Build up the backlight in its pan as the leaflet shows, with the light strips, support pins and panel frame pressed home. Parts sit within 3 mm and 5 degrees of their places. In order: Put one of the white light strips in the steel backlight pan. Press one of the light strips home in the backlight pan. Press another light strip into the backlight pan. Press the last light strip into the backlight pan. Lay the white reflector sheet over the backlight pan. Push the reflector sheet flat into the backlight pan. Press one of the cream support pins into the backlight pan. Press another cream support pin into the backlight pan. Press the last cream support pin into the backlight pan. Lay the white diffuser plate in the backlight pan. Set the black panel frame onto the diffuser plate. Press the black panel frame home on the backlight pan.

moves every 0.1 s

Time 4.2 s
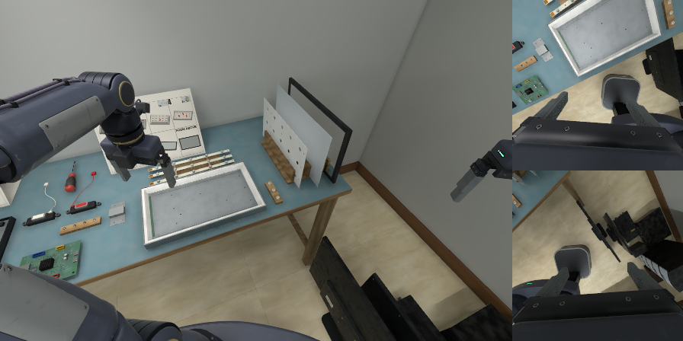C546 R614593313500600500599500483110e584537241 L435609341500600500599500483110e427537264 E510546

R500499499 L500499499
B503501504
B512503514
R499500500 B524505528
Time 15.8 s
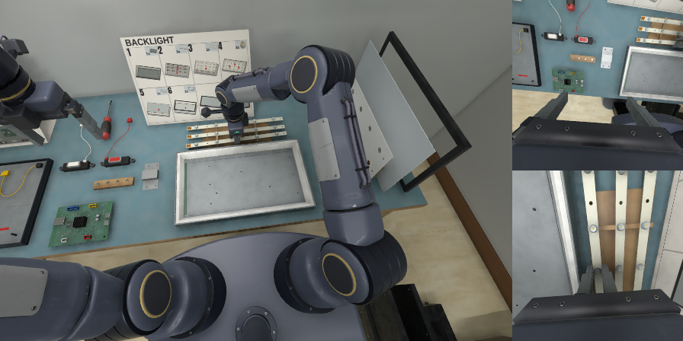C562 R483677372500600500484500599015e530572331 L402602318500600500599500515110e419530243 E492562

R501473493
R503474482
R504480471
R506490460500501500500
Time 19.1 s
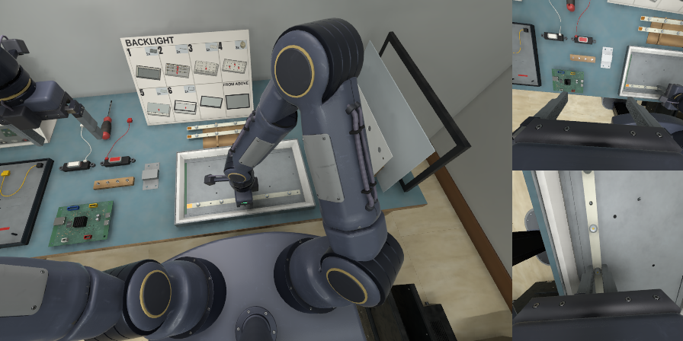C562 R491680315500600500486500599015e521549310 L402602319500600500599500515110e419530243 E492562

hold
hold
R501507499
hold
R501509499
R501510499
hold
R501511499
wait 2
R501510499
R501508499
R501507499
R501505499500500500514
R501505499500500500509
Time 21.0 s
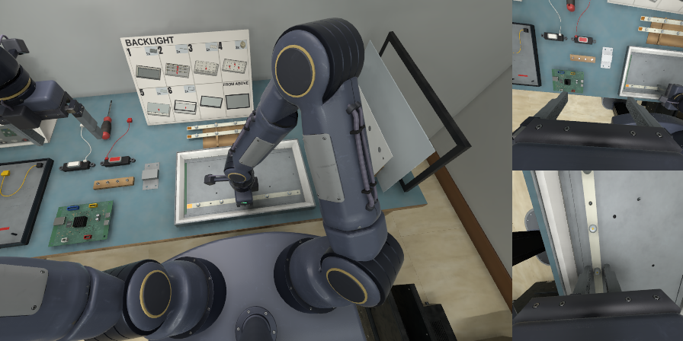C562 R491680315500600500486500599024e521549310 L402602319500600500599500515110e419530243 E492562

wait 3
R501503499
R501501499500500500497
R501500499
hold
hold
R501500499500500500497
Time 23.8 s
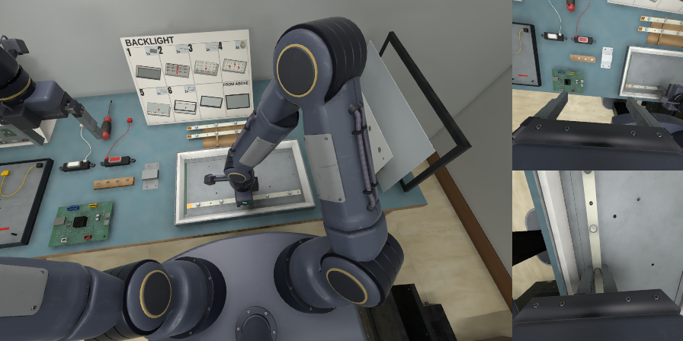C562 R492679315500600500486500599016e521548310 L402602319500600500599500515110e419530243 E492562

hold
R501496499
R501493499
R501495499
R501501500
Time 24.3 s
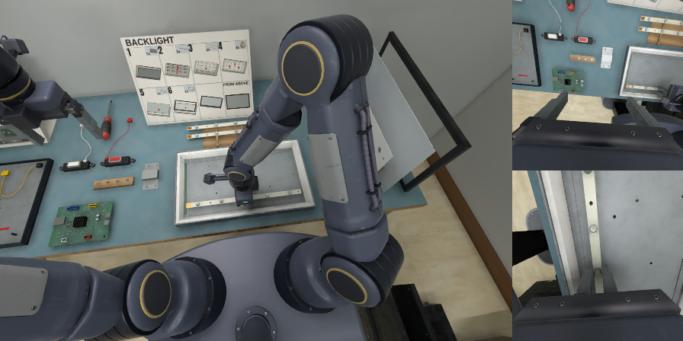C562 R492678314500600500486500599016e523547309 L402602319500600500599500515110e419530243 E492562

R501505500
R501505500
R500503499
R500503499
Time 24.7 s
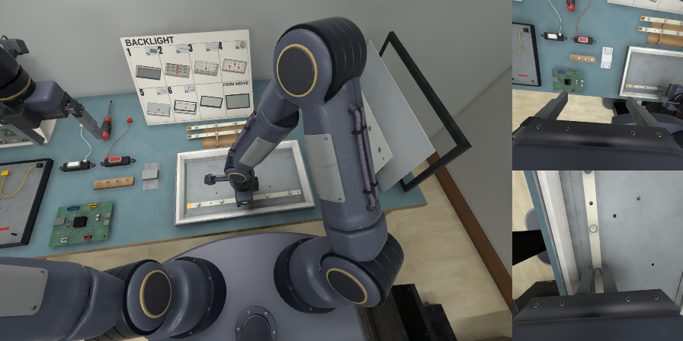C562 R492680315500600500486500599016e521549310 L402602319500600500599500515110e419530243 E492562

hold
R501502499
hold
hold
R501502499500500500505
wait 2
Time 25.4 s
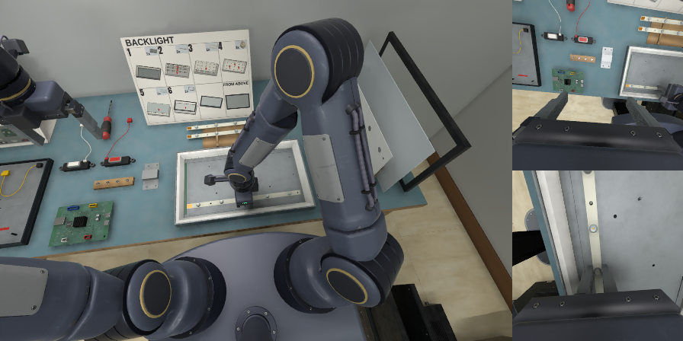C562 R492680315500600500486500599016e521549310 L402602319500600500599500515110e419530243 E492562

hold
hold
R501499499
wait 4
R500501500500500500493
R501502500
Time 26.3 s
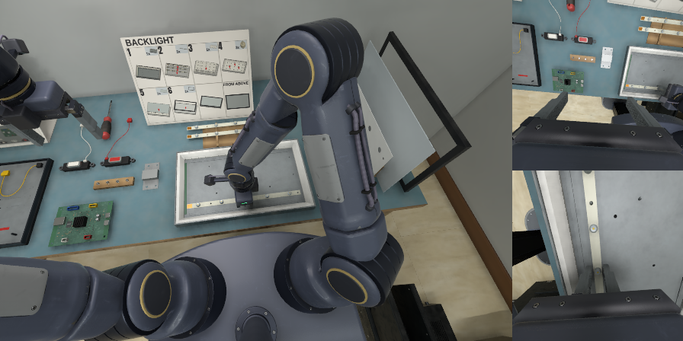C562 R492680315500600500486500599021e521549310 L402602319500600500599500515110e419530243 E492562

R501503500
R501504499
R501505500
R500500500
hold
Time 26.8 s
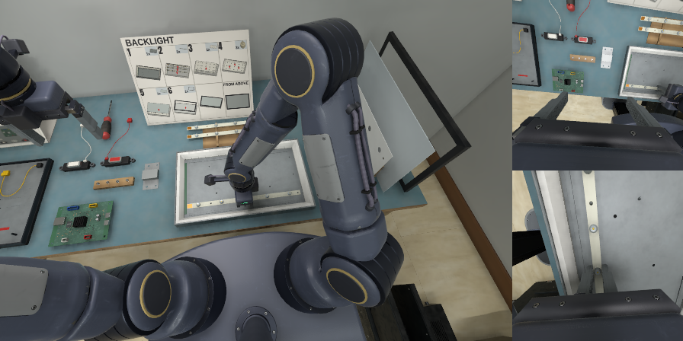C562 R492680315500600500486500599016e521549310 L402602319500600500599500515110e419530243 E492562

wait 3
R501501499500500500494
hold
R501502499
R501503499
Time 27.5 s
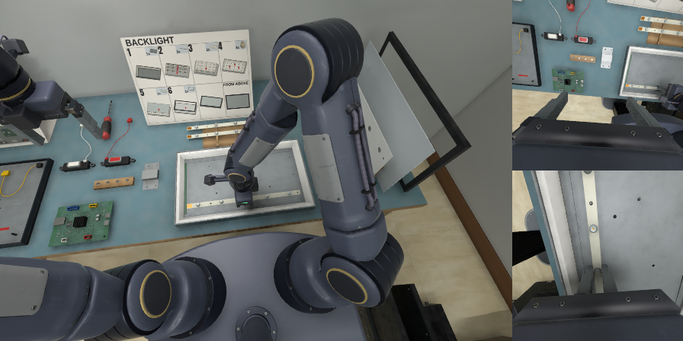C562 R491680315500600500486500599015e521549310 L402602319500600500599500515110e419530243 E492562

hold
hold
R501504499500500500500
hold
hold
R501505499
R501506499
R501507499
R501508499
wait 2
R501506499
R501504499
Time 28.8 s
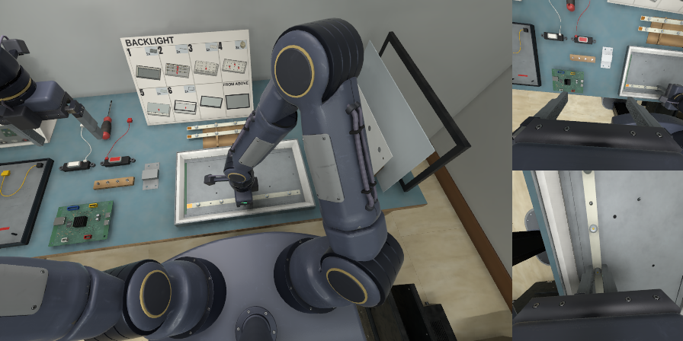C562 R491680315500600500486500599015e521549310 L402602319500600500599500515110e419530244 E492562

R501501499
R501499499500500500515
R501499499500500500506
hold
R501499499
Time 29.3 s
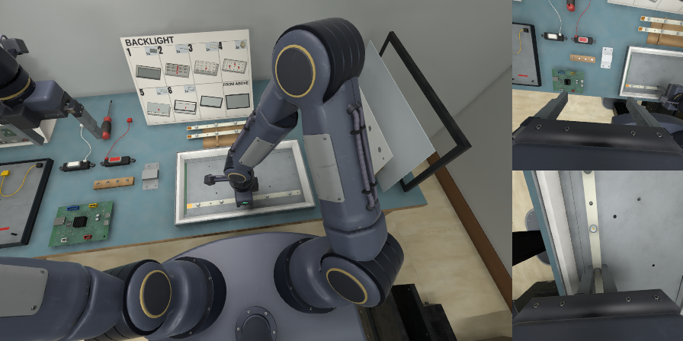C562 R491680315500600500486500599015e521549310 L402602319500600500599500515110e419530243 E492562

hold
hold
R501499500
R501496500
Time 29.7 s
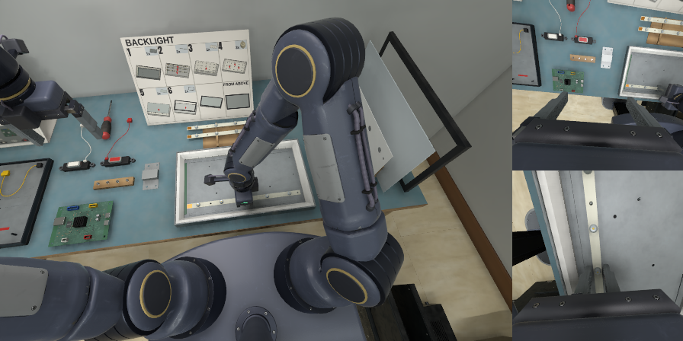C562 R492680315500600500486500599021e521549310 L402602319500600500599500515110e419530243 E492562

R501493499
R501491499
R501492499
R501495500
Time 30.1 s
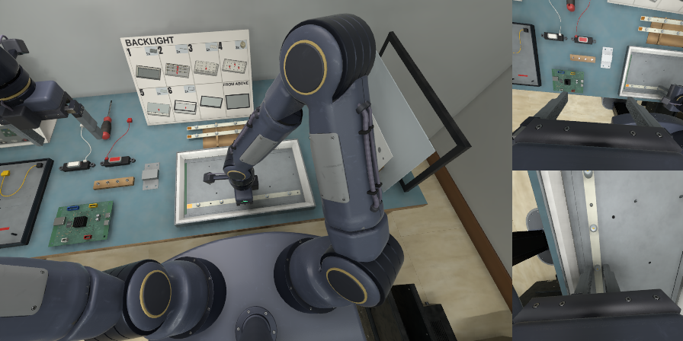C562 R492677315500600500486500599021e524547309 L402602319500600500599500515110e419530243 E492562

R501498499
hold
R500499499500500500493
hold
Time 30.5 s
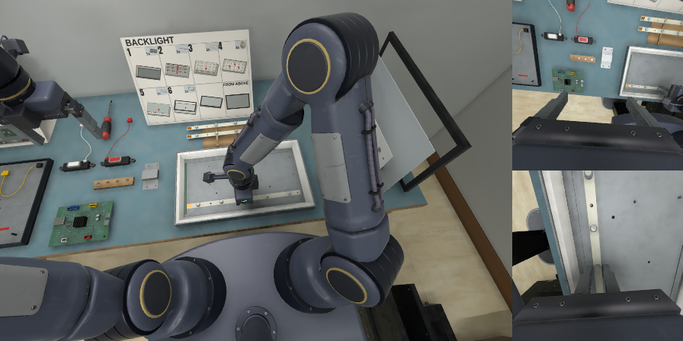C562 R491676315500600500486500599021e524547309 L402602319500600500599500515110e419530243 E492562

hold
hold
R501500499500500500495
hold
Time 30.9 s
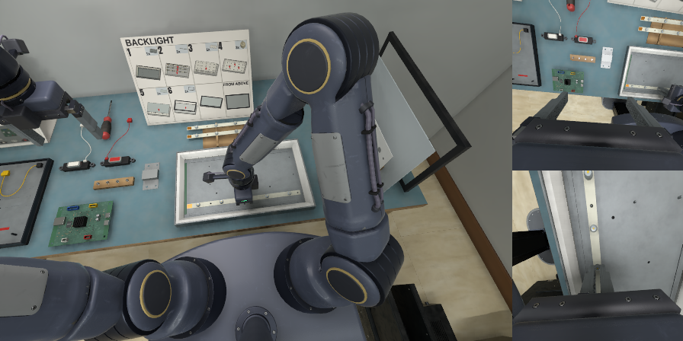C562 R491676315500600500486500599008e524547309 L402602319500600500599500515110e419530243 E492562

R501500499500500500497
hold
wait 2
R501501499
R501502499
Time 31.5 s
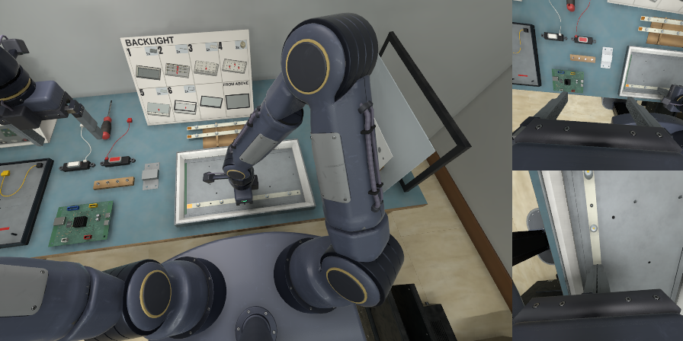C562 R491677315500600500486500599000e524547309 L402602319500600500599500515110e419530243 E492562

R501503500
R501503500
hold
hold
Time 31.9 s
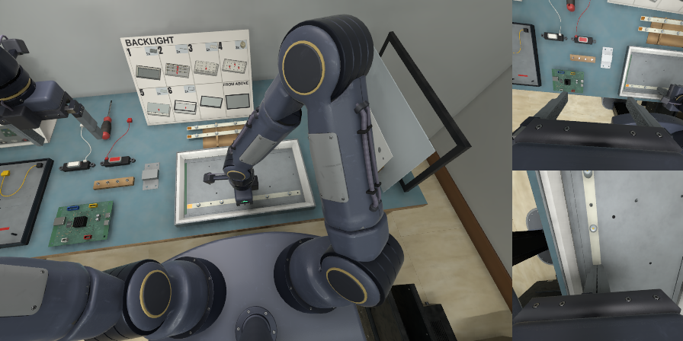C562 R492678315500600500486500599000e523548310 L402602319500600500599500515110e419530243 E492562

R500500499
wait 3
R501500500
R501501499
R501502499
R501503499
hold
hold
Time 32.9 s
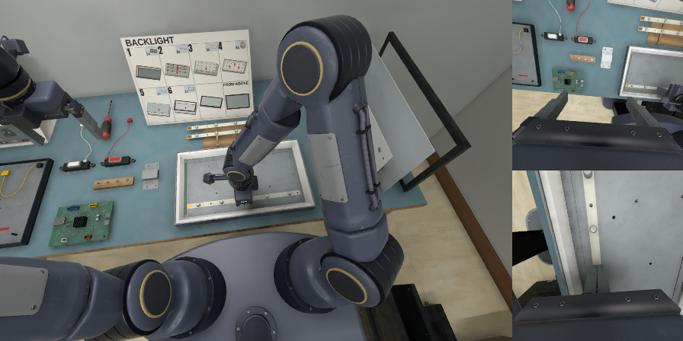C562 R491678315500600500486500599000e522548310 L402602319500600500599500515110e419530243 E492562

R502505499
R502506499
R502507499
R502508499500500500500
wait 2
R502505499
R502502499
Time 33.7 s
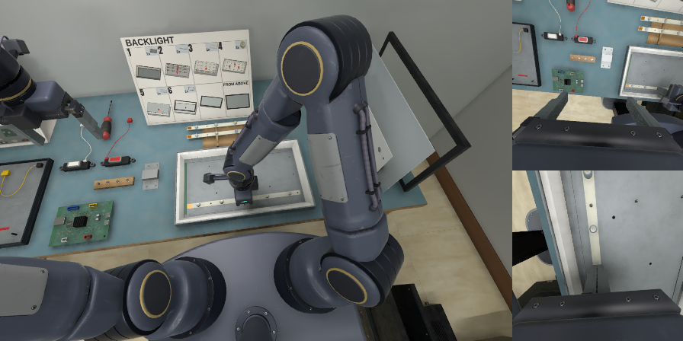C562 R491678315500600500486500599000e522548310 L402602319500600500599500515110e419530244 E492562

R502499499
R502496499500500500522
hold
hold
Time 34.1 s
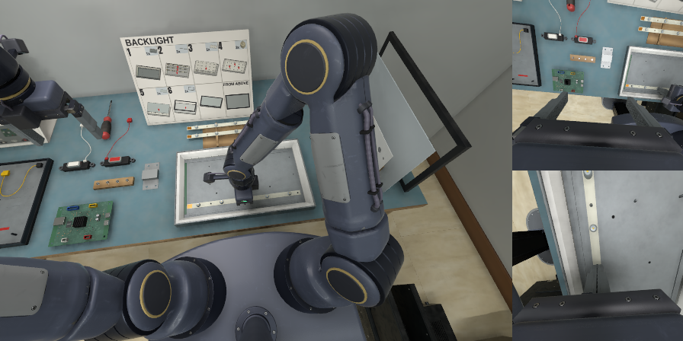C562 R492677315500600500486500599002e524547309 L402602319500600500599500515110e419530243 E492562

hold
hold
hold
R500500499
R500504499
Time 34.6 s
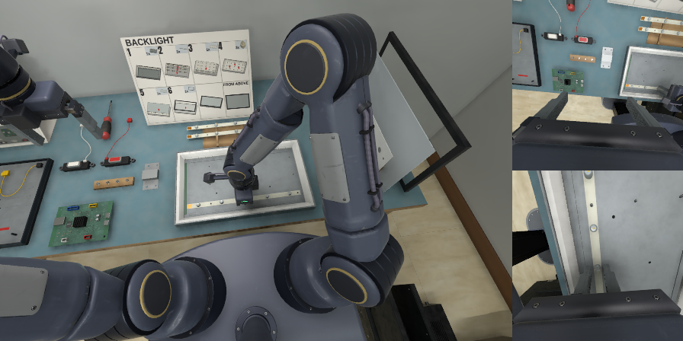C562 R492677315500600500486500599022e523547309 L402602319500600500599500515110e419530243 E492562

R501507499
R501507499
R501505500
hold
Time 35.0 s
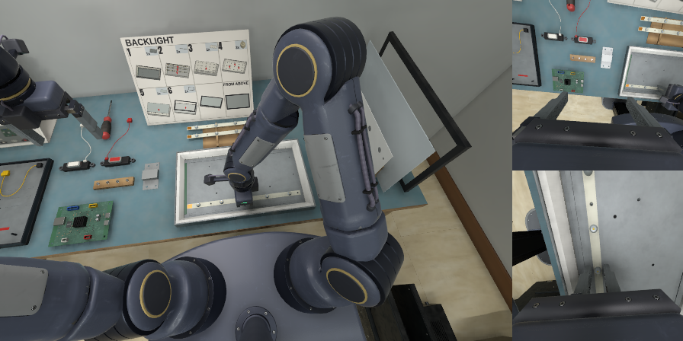C562 R492680315500600500486500599022e521549310 L402602319500600500599500515110e419530243 E492562

R501501499
hold
R501500499500500500497
R501499500500500500496
hold
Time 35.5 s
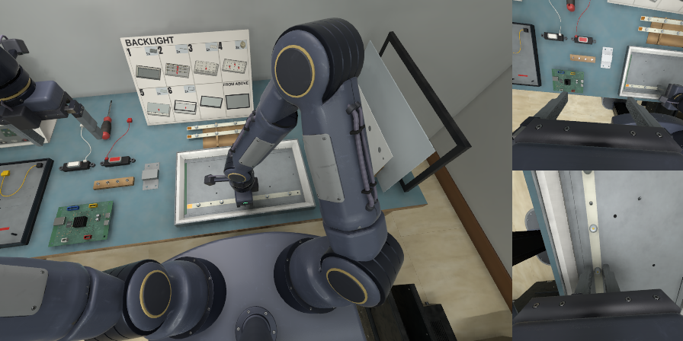C562 R492680315500600500486500599018e521549310 L402602319500600500599500515110e419530243 E492562

R500500499501500501497
R500500499
R501500499500500500500
hold
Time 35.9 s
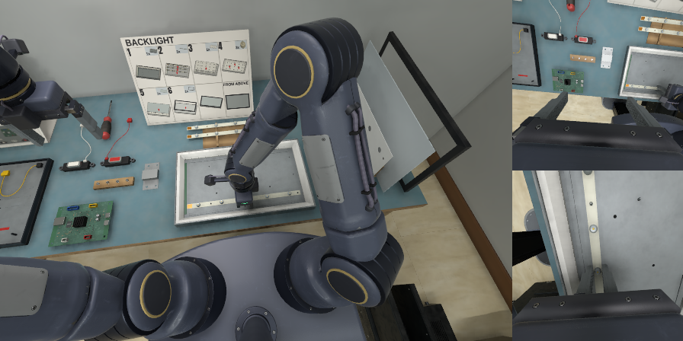C562 R491680315500600501486499599016e520549310 L402602319500600500599500515110e419530243 E492562

hold
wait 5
R501498499
hold
R501497499
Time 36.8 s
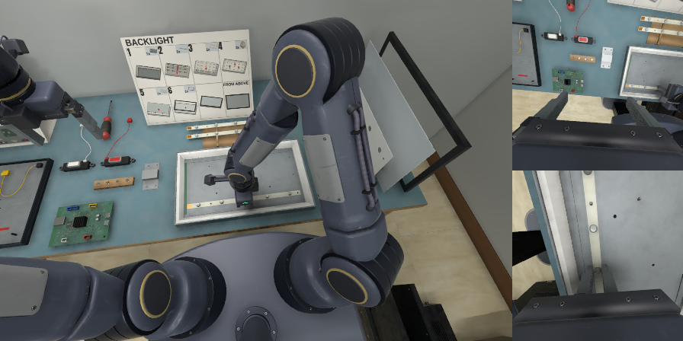C562 R492680314500600500486500599016e521549310 L402602319500600500599500515110e419530243 E492562

R501497499
R501497499500500500497
R501498500
hold
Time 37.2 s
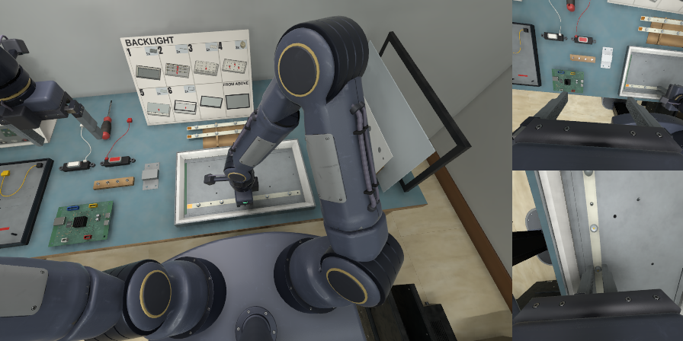C562 R492679314500600500486500599015e522548310 L402602319500600500599500515110e419530243 E492562

hold
hold
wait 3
R501498499
R501496499
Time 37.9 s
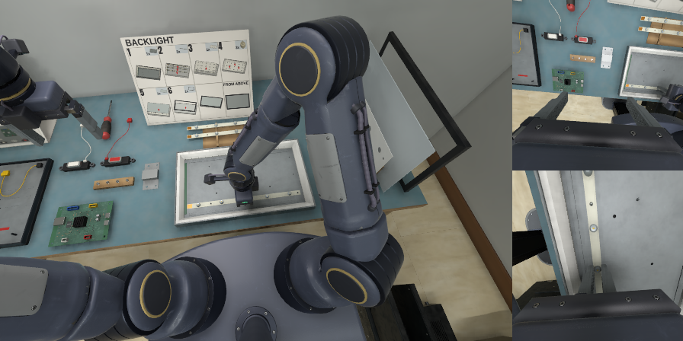C562 R492679315500600500486500599013e522548310 L402602319500600500599500515110e419530243 E492562

R501495499
R501495499500500500497
R501496499
hold
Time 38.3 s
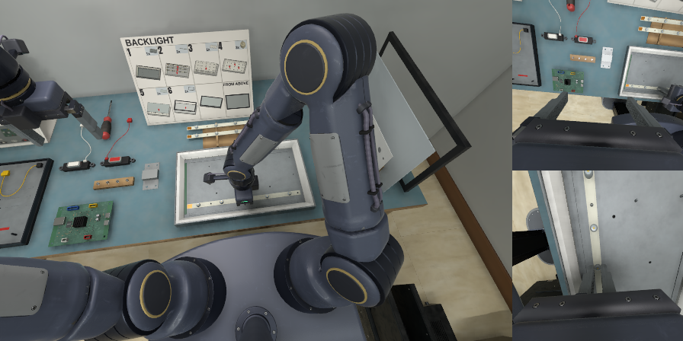C562 R492677315500600500486500599012e523547309 L402602319500600500599500515110e419530243 E492562

R501498499
hold
R501499499500500500497
hold
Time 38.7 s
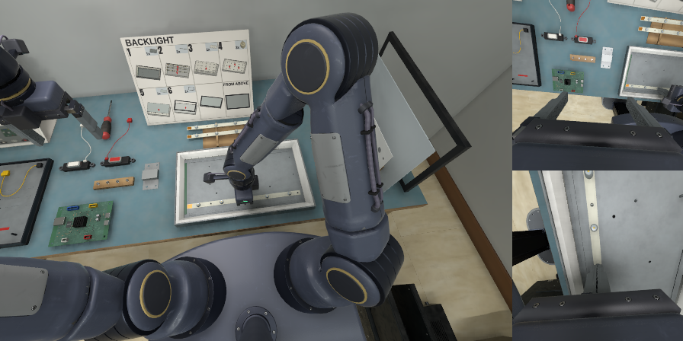C562 R492677314500600500486500599000e524547309 L402602319500600500599500515110e419530243 E492562

hold
R501493502500500500526
R500487505
R500483508
R500484510
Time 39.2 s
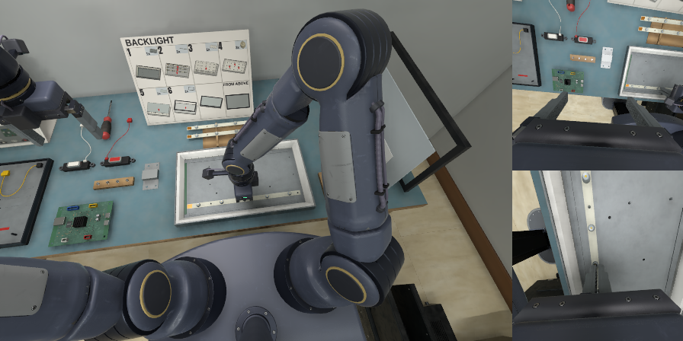C562 R492673316501600500487500599010e528545309 L402602319500600500599500515110e419530243 E492562

R497485524
R495488539
R494492550
R493496554
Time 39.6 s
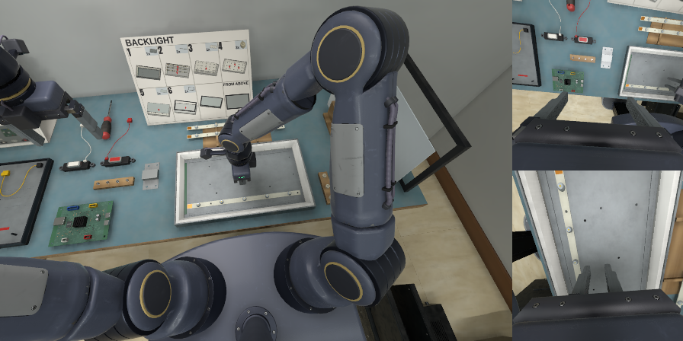C562 R490668328501600500486500599026e534547313 L402602319500600500599500515110e419530243 E492562

R493499555
R493499557
R493500557
R492500557
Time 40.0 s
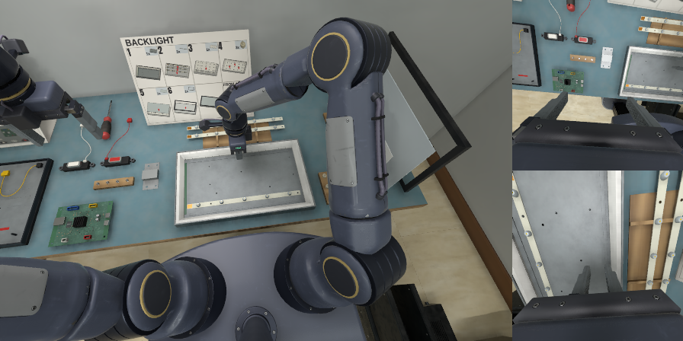C562 R486667354501600499486501599026e535556322 L402602319500600500599500515110e419530243 E492562

R493500556
R493500556
R494505547
R496511538
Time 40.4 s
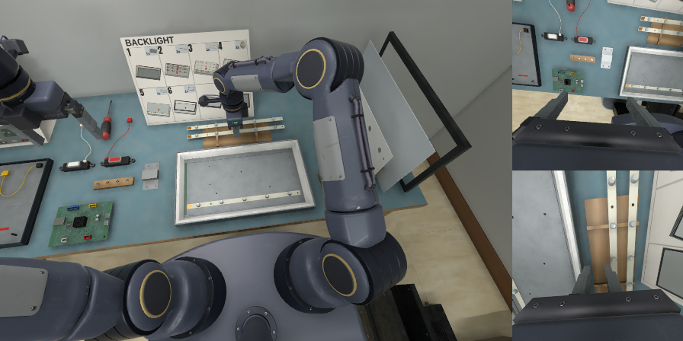C562 R483668376501600499486501599026e531569330 L402602318500600500599500515110e419530243 E492562

R498517524
R499518513501500501500
R499512504
hold
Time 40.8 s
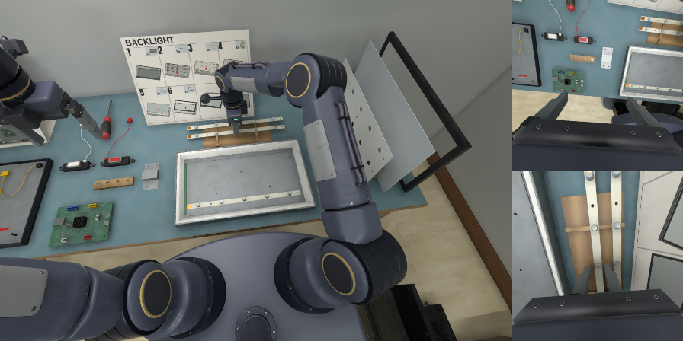C562 R482675383500600499486501599026e529577333 L402602318500600500599500515110e419530243 E492562

hold
R501499499
R501500499
R501504499
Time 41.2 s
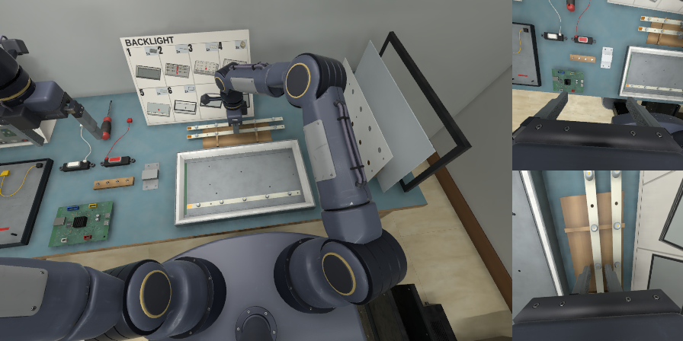C562 R482675383500600500486500599026e529577333 L402602318500600500599500515110e419530243 E492562

R501508500
R501508500
R501505499
R501502499
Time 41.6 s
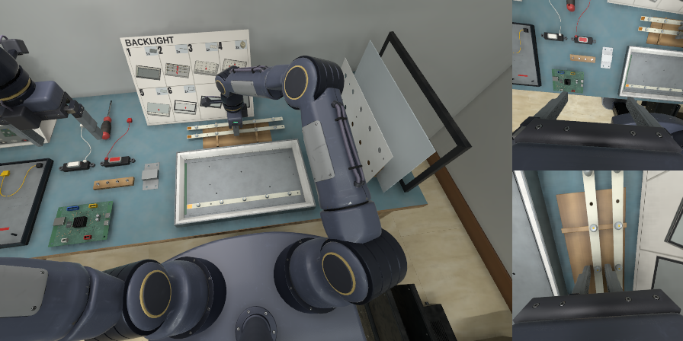C562 R482678383500600500486500599026e529579334 L402602318500600500599500515110e419530243 E492562

hold
hold
R501499499500500500492
hold
hold
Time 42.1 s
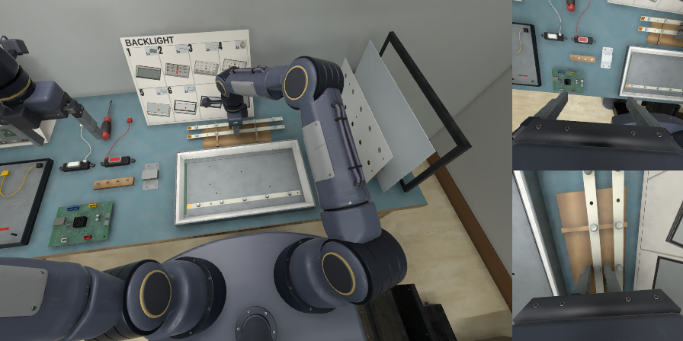C562 R482679383500600500486500599018e529579334 L402602318500600500599500515110e419530243 E492562

hold
R500499499501500500492
hold
R500499499500500500495
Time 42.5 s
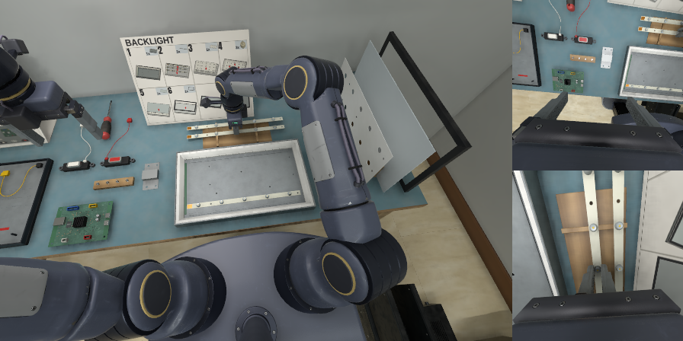C562 R482678383500600500486500599012e528579334 L402602318500600500599500515110e419530243 E492562

R501499500
R501499500500500500495
hold
R501499499
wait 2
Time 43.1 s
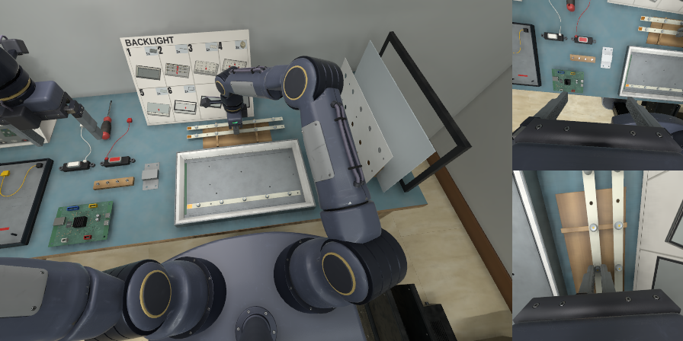C562 R482678383500600500486500599011e528579334 L402602318500600500599500515110e419530243 E492562

R501494499
R501489499
R501480497
R501476492
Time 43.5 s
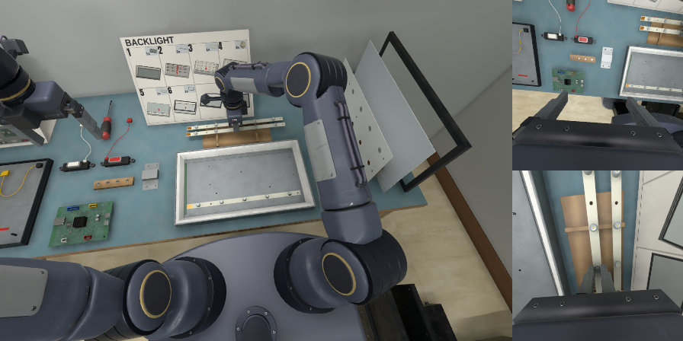C562 R482673382500600500486500599011e529576333 L402602318500600500599500515110e419530243 E492562

R503476481
R505482470
R506490463
R507496460
